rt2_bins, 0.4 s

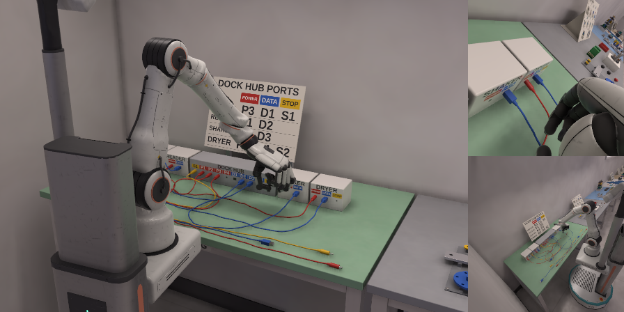R 517 -231 79, -2 -3 -100, 17 -99 2, 8, tips 24 46 155, 25 88 157, 9 62 105, -14 57 93, -31 55 84. Base. Camera -1066 -736 831, 87 36 -35, 38 -92 -1

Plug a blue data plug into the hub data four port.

0 119 203 129 128 127 175 241 128 128 128 128 128 128 128 128 128 128 128 128 128 128 128 128 128 128
